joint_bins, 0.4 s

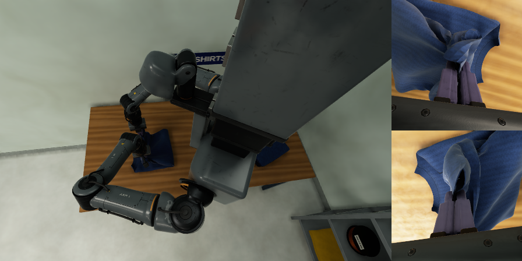R joints 81 21 -109 81 -64 0 24, 490 -97 188, -6 9 -99, -80 -59 -1, 4. L joints 81 14 -116 98 -58 -15 118, 402 22 172, 7 -9 -99, 80 59 0, 8. Torso joints 609. Base. Camera 55 273 1271, 10 -44 -89, -93 -37 8

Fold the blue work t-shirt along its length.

132 134 131 138 124 127 132 7 135 129 135 140 117 129 139 18 128 128 128 128
